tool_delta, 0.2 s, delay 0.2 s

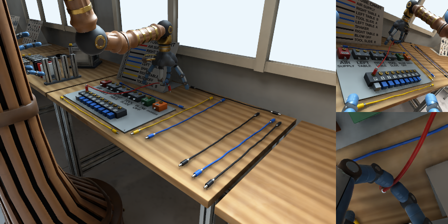R -18 425 1197, 0 100 0, 35 0 94, 2, tips 0 -10 164, 121 0 174, 0 11 165, -121 0 174. L -664 261 1173, 98 -2 19, 5 -95 -32, 195, tips 0 110 179, 110 0 179, 0 -109 179, -109 0 179. Camera 505, 0 44 90, 100 0 0

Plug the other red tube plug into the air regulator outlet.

R500500500500500500498t500505496i501500500m500491494r500500500 L500500500t500501500i500500500m500500500r499500500
